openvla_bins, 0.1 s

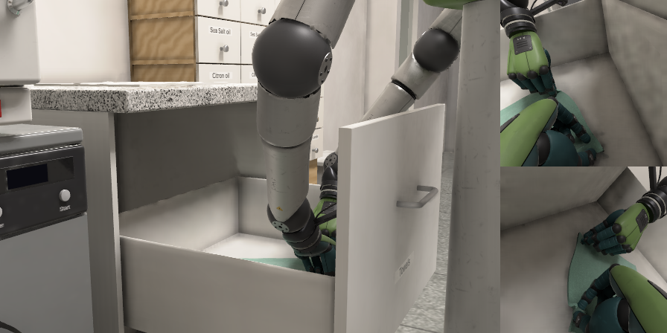R 173 211 1167, -6 98 19, -32 17 -93, 0, tips 16 39 122, 17 55 123, 7 44 65, -10 41 58, -21 41 53. L 169 236 1013, 32 94 8, -26 17 -95, 2, tips 15 -34 124, 16 -57 126, 6 -43 74, -10 -40 66, -22 -39 59. Camera 923, 0 -99 -17

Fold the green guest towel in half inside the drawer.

128 128 128 128 128 128 0 128 129 127 128 127 127 128 129 127 127 129 128 128 129 128 128 128 128 128 128 128 1 128 126 128 128 129 128 128 128 128 128 128 128 128 128 128
